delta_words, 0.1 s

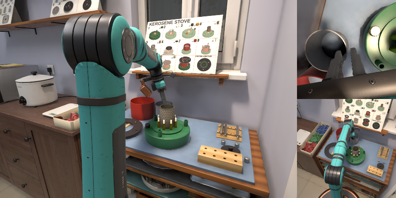R 79 301 896, 25 97 2, 9 0 -100, 19. Camera 449, -1 31 95, 100 3 0

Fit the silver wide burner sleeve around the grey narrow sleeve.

R right 3 down 10
